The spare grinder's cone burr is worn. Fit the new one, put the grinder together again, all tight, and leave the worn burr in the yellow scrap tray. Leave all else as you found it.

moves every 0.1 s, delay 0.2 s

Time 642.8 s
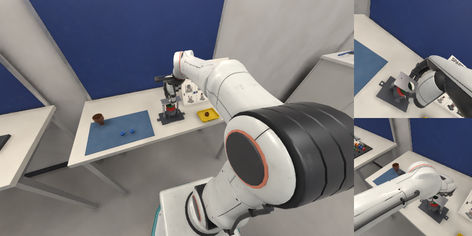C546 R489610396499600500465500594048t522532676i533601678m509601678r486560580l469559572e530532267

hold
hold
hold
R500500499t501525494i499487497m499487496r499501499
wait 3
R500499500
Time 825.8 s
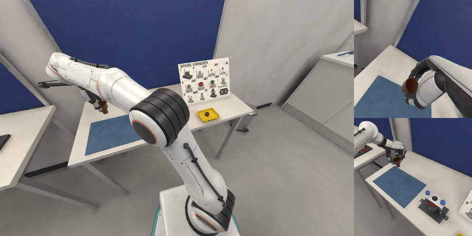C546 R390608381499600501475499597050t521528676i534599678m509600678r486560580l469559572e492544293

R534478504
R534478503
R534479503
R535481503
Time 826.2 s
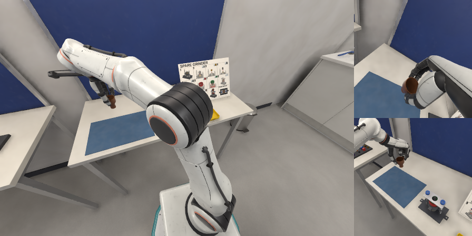C546 R406598384499600501475499597049t521529676i534599678m509600678r486560580l469559572e502539289

R536483503
R538488504
R538493505
R538497506
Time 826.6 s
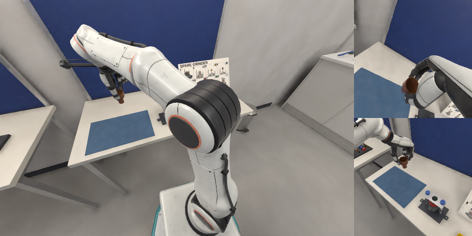C546 R421591385499600501475499597049t521529676i534599678m509600678r486560580l469559572e511536285

R539498506
R539500506
R538500506
R537499505
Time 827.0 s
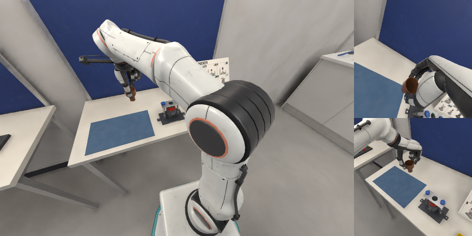C546 R435589388499600501475499597049t521529676i534599678m509600678r486560580l469559572e519533280

R538498505
R538499504
R538500505
R539499505
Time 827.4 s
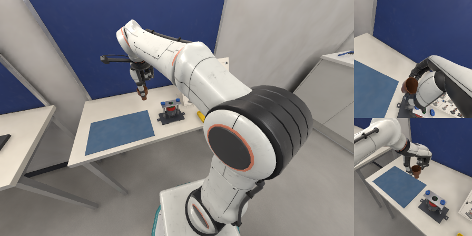C546 R453589391499600501475499597049t521529676i534599678m509600678r486560580l469559572e525532274

R540499505
R539499505
R539500506
R538501506
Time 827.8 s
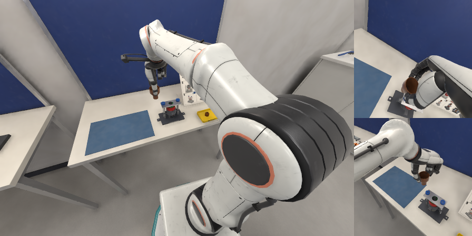C546 R468589393499600501475499597049t521529676i534599678m509600678r486560580l469559572e529532269

R535505505
R524513503
R513520502
R504519501
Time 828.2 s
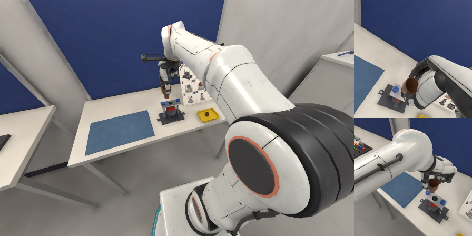C546 R486590396499600501475499597049t521529676i534599678m509600678r486560580l469559572e530532266

R502513499
R501505499
R500501499500500500500
hold
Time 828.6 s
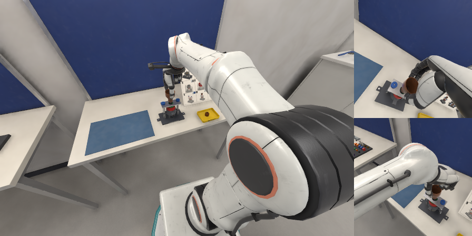C546 R489597396499600501475499597049t521529676i534599678m509600678r486560580l469559572e530532266

hold
R501499500
R501500501
R502500501
R502500501
